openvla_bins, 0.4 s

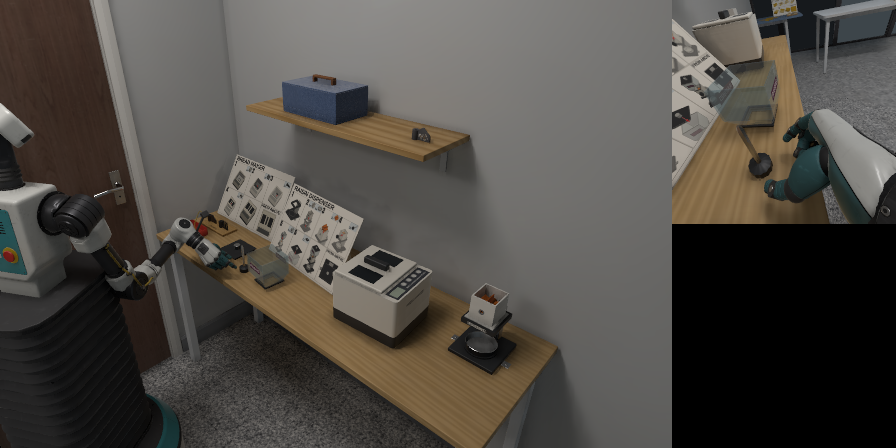R -405 145 1808, 64 47 61, 45 42 -79, 39, tips 15 10 125, 15 84 126, 6 44 74, -10 40 66, -22 39 60. Base. Camera 1804, 0 -88 -48

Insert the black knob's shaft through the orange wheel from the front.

128 129 129 128 128 128 105 128 128 128 128 128 128 128 128 128 128 128 128 128 128 128 128 128 128
